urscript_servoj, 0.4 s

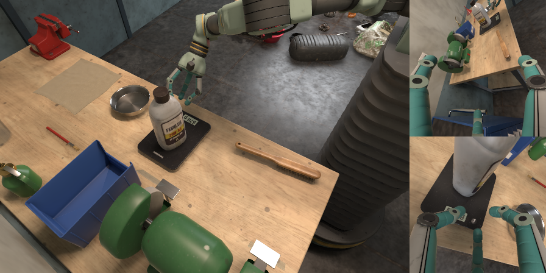R joints 97 29 119 94 93 97 111, 419 -648 104, 67 -5 -74, -7 -100 0, 47, tips 0 -33 147, 27 16 147, -26 15 147. L joints 38 46 -28 144 -131 75 -114, 402 67 273, 40 -81 -43, -92 -34 -21, 142, tips 0 82 147, 71 -41 147, -71 -41 147. Torso joints 479. Camera 866 -209 707, -47 -37 -80, -57 82 -4
servoj([1.6991, 0.5042, 2.0791, 1.6356, 1.6304, 1.6897, 1.9347]) # right
rq_move(171) # right
set_thumb([0.000, -0.033, 0.147]) # right
set_index([0.027, 0.016, 0.147]) # right
set_middle([-0.026, 0.015, 0.147]) # right
servoj([0.6586, 0.8024, -0.4884, 2.5146, -2.2876, 1.3166, -1.9853]) # left
rq_move(0) # left
set_thumb([0.000, 0.082, 0.147]) # left
set_index([0.071, -0.041, 0.147]) # left
set_middle([-0.071, -0.041, 0.147]) # left
set_torso([0.479])

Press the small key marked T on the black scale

servoj([1.6328, 0.4965, 2.1158, 1.5653, 1.6946, 1.6506, 1.9898]) # right
rq_move(175) # right
set_thumb([0.000, -0.030, 0.147]) # right
set_index([0.026, 0.015, 0.147]) # right
servoj([0.6590, 0.8021, -0.4888, 2.5136, -2.2875, 1.3167, -1.9858]) # left
